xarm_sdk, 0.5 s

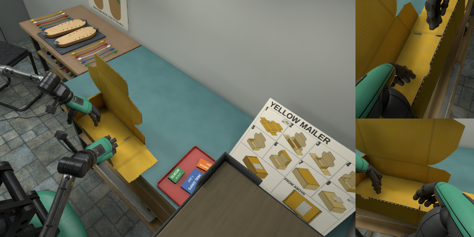R 423 -131 56, 8 54 -84, 100 -6 6, 73, tips 15 3 125, 21 91 125, 4 91 125, -12 91 122, -28 91 108. L 449 26 34, -13 9 -99, -80 57 16, 89, tips 15 5 124, 21 -98 126, 4 -98 125, -13 -99 122, -28 -99 105. Base. Camera 254 -634 826, 50 40 -76, 71 -70 10
right.set_servo_cartesian([423.1, -130.5, 56.1, 176.0, -33.0, 88.5])
right.set_gripper_position(648)
right.move_thumb(15.0, 2.5, 124.6)
right.move_index(20.8, 90.7, 125.4)
right.move_middle(3.9, 90.7, 125.2)
right.move_ring(-12.2, 91.0, 122.0)
right.move_little(-27.9, 91.5, 107.8)
left.set_servo_cartesian([448.6, 26.0, 34.0, 170.8, -0.3, -125.4])
left.set_gripper_position(784)
left.move_thumb(14.7, 5.2, 124.1)
left.move_index(21.4, -98.4, 125.5)
left.move_middle(3.6, -98.1, 125.2)
left.move_ring(-12.9, -98.8, 122.1)
left.move_little(-28.2, -98.9, 105.2)
base.move(0.0, 0.0, 0.0)

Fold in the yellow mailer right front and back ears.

right.set_servo_cartesian([423.1, -130.6, 56.3, 176.0, -33.1, 88.5])
right.set_gripper_position(647)
right.move_thumb(15.0, 2.3, 124.6)
right.move_index(20.7, 90.3, 125.7)
right.move_middle(3.9, 90.1, 125.4)
right.move_ring(-12.1, 91.2, 122.0)
right.move_little(-28.1, 90.9, 108.3)
left.set_servo_cartesian([450.3, 25.4, 15.4, 171.3, -0.1, -125.4])
left.set_gripper_position(778)
left.move_thumb(14.8, 4.5, 123.6)
left.move_index(21.4, -98.1, 125.6)
left.move_middle(3.6, -98.2, 125.2)
left.move_ring(-12.9, -98.9, 122.1)
left.move_little(-28.4, -98.6, 105.3)
